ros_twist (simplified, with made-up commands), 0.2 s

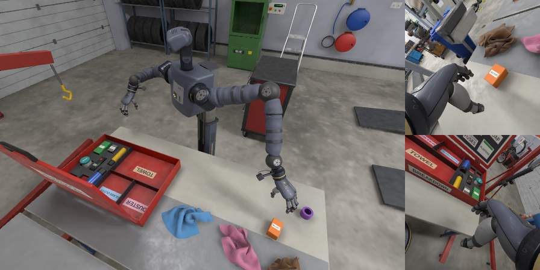R 365 -280 183, 0 0 -100, 92 39 0, 79, tips 15 -1 124, 21 94 126, 4 94 125, -13 95 122, -27 93 108. L 30 788 127, 0 7 -100, -5 -100 -7, 79, tips 14 0 124, 21 -94 126, 4 -94 125, -13 -94 122, -28 -95 107. Base. Camera 607 938 982, -43 -60 -67, -82 58 1

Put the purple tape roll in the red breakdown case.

right_twist: {linear: {x: 0.000, y: 0.000, z: 0.000}, angular: {x: 0.00, y: 0.00, z: 0.00}}
right_gripper: {position: 0.080}
right_thumb: {thumb_x: 0.000, thumb_y: 0.000, thumb_z: 0.000}
right_index: {index_x: 0.000, index_y: 0.000, index_z: 0.000}
right_middle: {middle_x: 0.000, middle_y: 0.000, middle_z: 0.000}
right_ring: {ring_x: 0.000, ring_y: 0.000, ring_z: 0.000}
right_little: {little_x: 0.000, little_y: 0.000, little_z: 0.000}
left_twist: {linear: {x: -0.172, y: 0.131, z: -0.020}, angular: {x: 0.02, y: -0.01, z: 0.49}}
left_gripper: {position: 0.080}
left_thumb: {thumb_x: 0.000, thumb_y: 0.000, thumb_z: 0.000}
left_index: {index_x: 0.000, index_y: 0.000, index_z: 0.000}
left_middle: {middle_x: 0.000, middle_y: 0.000, middle_z: 0.000}
left_ring: {ring_x: 0.000, ring_y: 0.000, ring_z: 0.000}
left_little: {little_x: 0.000, little_y: 0.000, little_z: 0.000}
cmd_vel: {linear: {x: 0.000, y: 0.000}, angular: {z: 0.00}}
